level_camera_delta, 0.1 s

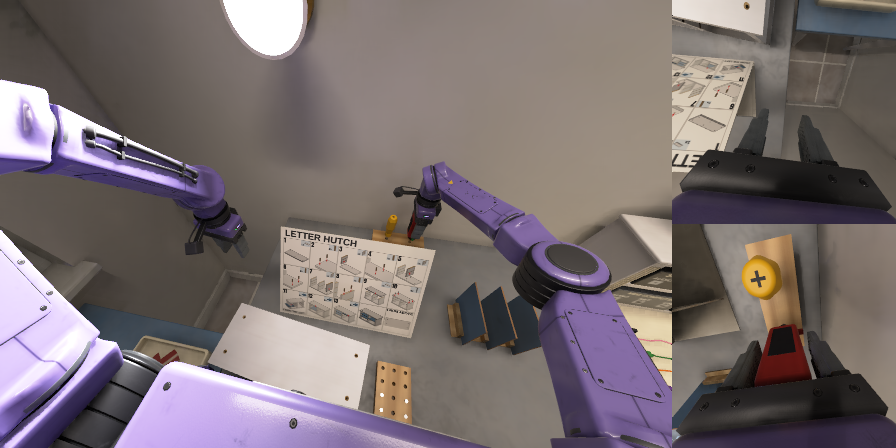R 272 595 484, 0 100 0, 18 0 98, 64. L -266 496 330, 0 100 0, -96 0 29, 43. Base. Head 12 50. Camera 753, 0 77 64, 100 0 0

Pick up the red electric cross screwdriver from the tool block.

R500500500 L500500500500500500501 E500500
